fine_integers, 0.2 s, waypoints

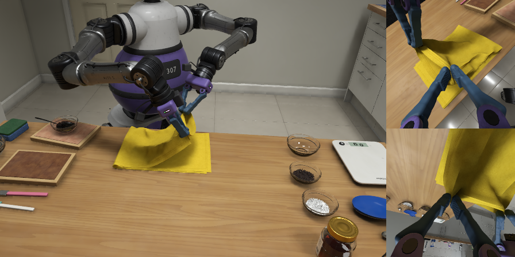R 636 -312 868, 26 37 -89, -82 57 0, 2. L 531 -220 864, 18 -75 -64, -97 -23 0, 1. Camera 1231 -802 1356, -64 56 -53, 65 76 2
63623,-31212,86761,-12533,24031,3008,160,53073,-22017,86399,19195,-15273,8996,144

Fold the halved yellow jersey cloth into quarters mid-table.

64604,-30077,86761,-12534,24028,3001,9,54054,-20882,86399,19195,-15274,8993,0
